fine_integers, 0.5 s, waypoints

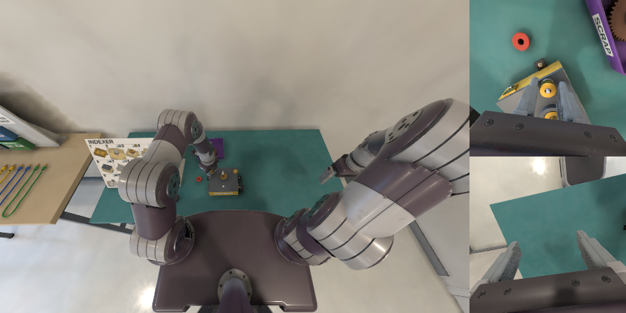R 267 -393 305, 0 0 -100, 0 100 0, 94. L 419 130 82, 1 0 -100, 78 -62 1, 33. Base. Head 0 57. Camera 12 -1 866, 54 0 -84, 0 -100 0
26661,-39258,30497,-16,31374,40,9400,41939,13020,8187,28278,13617,93,3275,0,0,0,-16,9949

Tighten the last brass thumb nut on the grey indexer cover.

26651,-39241,30502,0,31436,-8,9400,41952,13046,8131,15723,27239,94,3275,13,-13,-1,-16,9949
